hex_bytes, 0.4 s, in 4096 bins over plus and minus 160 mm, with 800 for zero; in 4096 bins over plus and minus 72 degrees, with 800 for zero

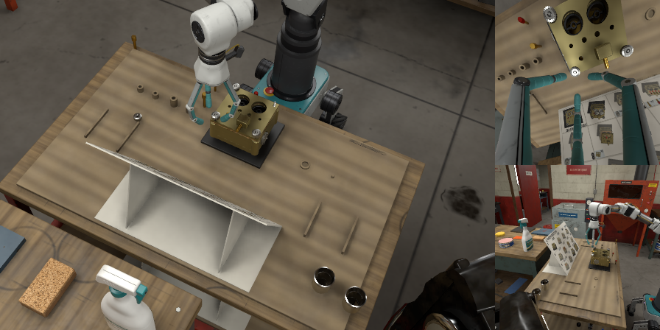R -19 1102 895, 0 100 0, 20 0 -98, 50, tips 0 -32 199, 27 16 200, -27 15 199. Base. Camera 1250, 5 83 56, 100 -7 0

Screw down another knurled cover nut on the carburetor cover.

89E76085D80180371DC388008308017CA7DA8018337DD7FC800800800
